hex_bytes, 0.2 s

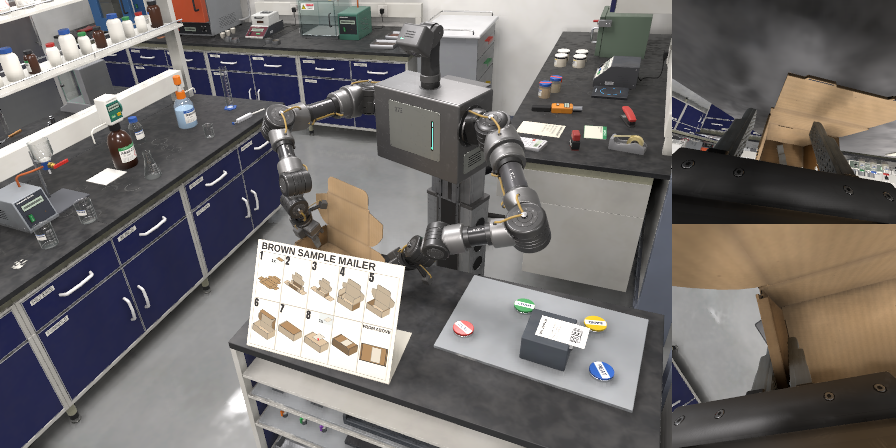R -169 1079 1575, 21 94 28, 67 7 -74, 12. L 58 1078 1382, -48 71 52, -73 0 -68, 66. Base. Camera 1995, -5 54 84, 100 9 0

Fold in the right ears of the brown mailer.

800800800800800800EB17997F588080080080065A800800800
